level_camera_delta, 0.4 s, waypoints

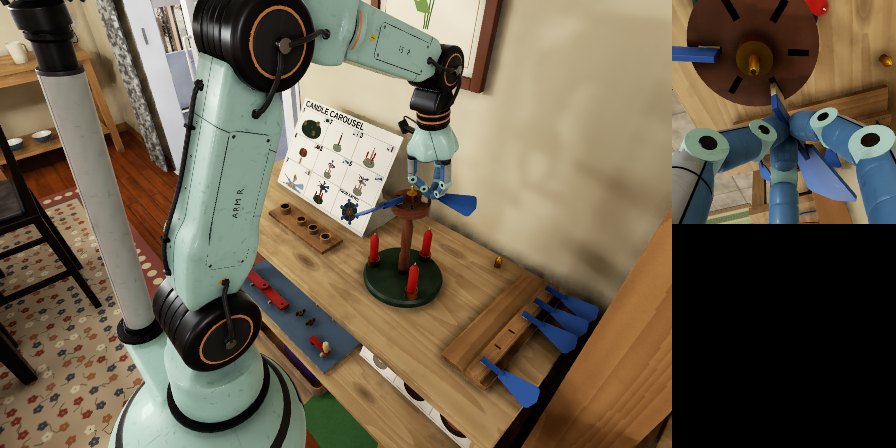R 187 452 677, 11 99 0, 99 -11 -2, 0, tips 0 -5 146, 9 6 146, -6 3 145. Base. Camera 735, -1 62 79, 100 2 0

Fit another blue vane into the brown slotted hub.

R500510500500500500517t500519488i477485482m522487483 B500500500
